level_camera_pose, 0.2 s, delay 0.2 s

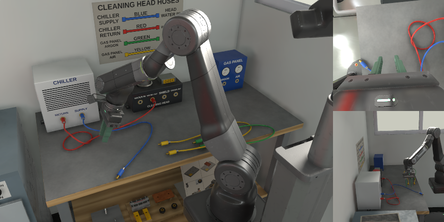R -238 694 892, -35 92 -15, -41 -1 91, 34. Base. Camera 802, 0 54 84, 100 0 0
R440673473465592485459499591034 B500500500

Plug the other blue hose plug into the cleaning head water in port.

R447676464473593475432500574034
